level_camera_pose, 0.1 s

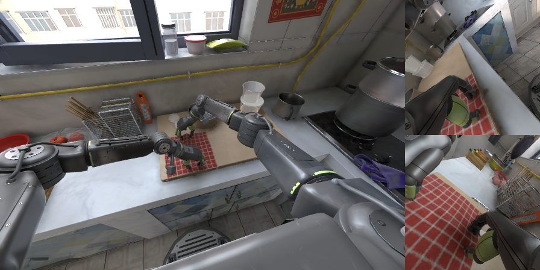R -90 565 495, -1 100 -1, -97 -1 -25, 32, tips 15 23 124, 24 71 125, 6 70 125, -10 40 66, -21 39 59. L -37 565 312, 2 100 1, -96 2 -26, 30, tips 15 -25 124, 24 -71 125, 6 -70 125, -10 -40 66, -21 -39 60. Base. Head -15 48. Camera 605, 0 74 67, 100 0 0
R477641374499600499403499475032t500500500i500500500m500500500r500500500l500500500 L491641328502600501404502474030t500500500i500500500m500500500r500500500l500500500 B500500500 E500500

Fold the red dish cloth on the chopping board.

R478642374499600499403499475000t503527492i498488497m499488496r500500497l501500497 L490642328502600501404502474010t502484496i499508498m500506498r500500497l501500497 E499500
